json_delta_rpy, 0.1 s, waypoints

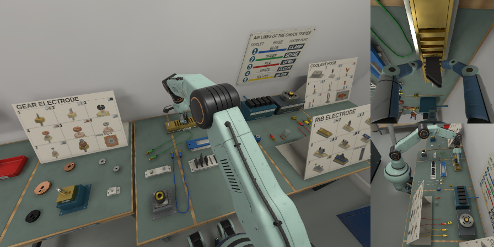R 626 -15 66, 2 -29 -96, 84 -51 17, 102, tips 0 -32 146, 27 16 147, -98 57 127. Base. Camera 51 185 650, 66 -22 -72, -32 -95 0

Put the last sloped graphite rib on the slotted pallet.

{"arm": {"position": {"x": 0.0, "y": 0.0, "z": 14.0}, "rotation": {"roll": 0.2, "pitch": -0.7, "yaw": -0.2}, "thumb": {"thumb_x": 0.0, "thumb_y": -0.5, "thumb_z": 0.1}, "index": {"index_x": -0.2, "index_y": -0.3, "index_z": -0.4}}, "base": {"forward": 0.0, "left": -0.2, "turn_left": 0.0}}
